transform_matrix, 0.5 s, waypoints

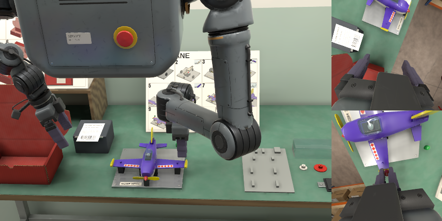R 262 -128 882, 0 0 -100, 100 0 0, 14. L 204 226 983, 6 -34 -94, -99 -17 0, 94. Base. Camera -936 -234 1737, 86 11 -50, 9 -99 -5
right matrix: 0.005 1.000 0.001 0.262 1.000 -0.005 -0.003 -0.128 -0.003 0.001 -1.000 0.882; gripper: 0.014
left matrix: 0.161 -0.985 0.059 0.204 -0.925 -0.172 -0.338 0.226 0.344 0.000 -0.939 0.983; gripper: 0.094
base: 0.000 0.000 0.000

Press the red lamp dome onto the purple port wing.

right matrix: 0.003 1.000 0.001 0.250 1.000 -0.003 0.001 -0.111 0.001 0.001 -1.000 0.864; gripper: 0.000
left matrix: 0.161 -0.985 0.060 0.204 -0.925 -0.172 -0.338 0.226 0.344 -0.001 -0.939 0.983
